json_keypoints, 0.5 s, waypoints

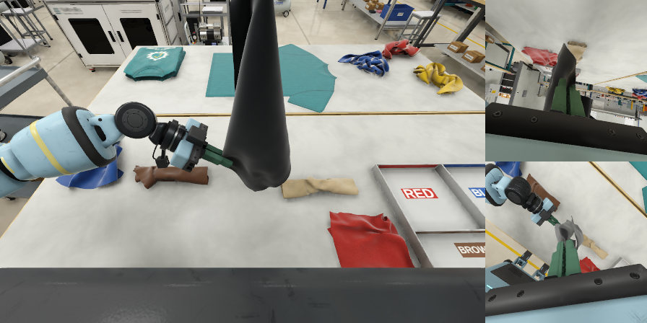R 462 -18 1330, 17 17 -97, 79 -61 3, 2. L 450 36 993, -7 -83 -55, 100 -8 0, 3. Base. Head 0 52. Camera 164 -2 1359, 61 0 -79, 0 -100 0
{"right": {"points": [441.6, -38.5, 1446.6, 453.4, -10.9, 1329.9, 471.3, -24.6, 1330.6]}, "left": {"points": [458.0, 135.9, 1058.9, 461.2, 35.1, 992.9, 438.6, 36.9, 992.9]}, "base": [0.0, 0.0, 0.000], "head": [0.000, 0.908]}

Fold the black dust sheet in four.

{"right": {"points": [439.9, -36.2, 1447.5, 450.6, -7.9, 1330.7, 470.8, -23.4, 1331.5]}, "left": {"points": [456.8, 137.7, 1059.3, 459.3, 36.8, 993.5, 438.4, 38.5, 993.5]}, "base": [-41.3, 50.0, 0.003]}
